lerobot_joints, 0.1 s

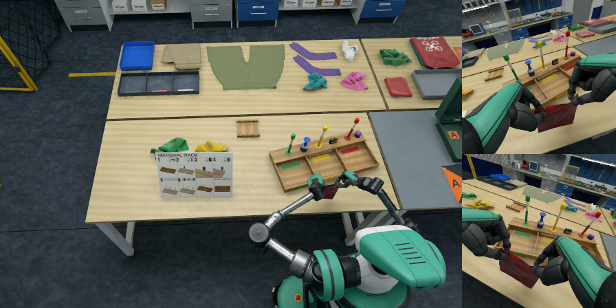R joints 46 22 -30 119 35 -94 56, 499 -30 229, 0 42 -91, 100 1 0, 0, tips 14 39 123, 17 52 125, 7 45 63, -11 43 56, -22 42 51. L joints 86 54 -76 121 60 -64 80, 499 57 228, 0 -43 -91, -100 -1 0, 0, tips 16 -39 124, 16 -54 124, 7 -45 62, -11 -43 55, -22 -42 50. Torso joints 260. Base. Camera -193 614 1725, 53 -6 -84, -11 -99 0
{"right_j1.pos": 45.7, "right_j2.pos": 21.8, "right_j3.pos": -30.1, "right_j4.pos": 119.2, "right_j5.pos": 35.1, "right_j6.pos": -93.8, "right_j7.pos": 56.0, "right_grip.pos": 0, "right_thumb_x.pos": 14.3, "right_thumb_y.pos": 39.2, "right_thumb_z.pos": 123.4, "right_index_x.pos": 16.7, "right_index_y.pos": 52.1, "right_index_z.pos": 124.6, "right_middle_x.pos": 6.6, "right_middle_y.pos": 45.0, "right_middle_z.pos": 62.6, "right_ring_x.pos": -10.6, "right_ring_y.pos": 43.2, "right_ring_z.pos": 55.7, "right_little_x.pos": -21.9, "right_little_y.pos": 41.7, "right_little_z.pos": 50.8, "left_j1.pos": 86.4, "left_j2.pos": 53.5, "left_j3.pos": -75.9, "left_j4.pos": 120.8, "left_j5.pos": 60.4, "left_j6.pos": -63.9, "left_j7.pos": 79.8, "left_grip.pos": 0, "left_thumb_x.pos": 16.4, "left_thumb_y.pos": -39.0, "left_thumb_z.pos": 123.5, "left_index_x.pos": 16.5, "left_index_y.pos": -53.7, "left_index_z.pos": 124.5, "left_middle_x.pos": 6.9, "left_middle_y.pos": -44.9, "left_middle_z.pos": 62.0, "left_ring_x.pos": -10.6, "left_ring_y.pos": -43.3, "left_ring_z.pos": 55.3, "left_little_x.pos": -22.1, "left_little_y.pos": -42.2, "left_little_z.pos": 50.4, "t1.pos": 259.6, "forward.pos": 0.0, "left.pos": 0.0, "turn_left.pos": 0.0}

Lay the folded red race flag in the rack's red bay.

{"right_j1.pos": 45.8, "right_j2.pos": 21.7, "right_j3.pos": -30.3, "right_j4.pos": 119.0, "right_j5.pos": 35.0, "right_j6.pos": -93.8, "right_j7.pos": 56.0, "right_grip.pos": 0, "right_thumb_x.pos": 20.5, "right_thumb_y.pos": 73.0, "right_thumb_z.pos": 105.4, "right_index_x.pos": 23.8, "right_index_y.pos": 20.5, "right_index_z.pos": 105.0, "right_middle_x.pos": 6.6, "right_middle_y.pos": 45.0, "right_middle_z.pos": 62.5, "right_ring_x.pos": -10.7, "right_ring_y.pos": 42.8, "right_ring_z.pos": 55.7, "right_little_x.pos": -21.2, "right_little_y.pos": 41.2, "right_little_z.pos": 51.3, "left_j1.pos": 86.4, "left_j2.pos": 53.7, "left_j3.pos": -75.9, "left_j4.pos": 120.7, "left_j5.pos": 60.5, "left_j6.pos": -63.7, "left_j7.pos": 79.7, "left_grip.pos": 0, "left_thumb_x.pos": 16.8, "left_thumb_y.pos": -54.0, "left_thumb_z.pos": 117.8, "left_index_x.pos": 18.7, "left_index_y.pos": -40.3, "left_index_z.pos": 119.1, "left_middle_x.pos": 6.8, "left_middle_y.pos": -45.1, "left_middle_z.pos": 61.8, "left_ring_x.pos": -10.8, "left_ring_y.pos": -43.5, "left_ring_z.pos": 55.0, "left_little_x.pos": -22.2, "left_little_y.pos": -42.0, "left_little_z.pos": 51.0, "t1.pos": 259.6, "forward.pos": -0.9, "left.pos": -33.3, "turn_left.pos": 0.2}
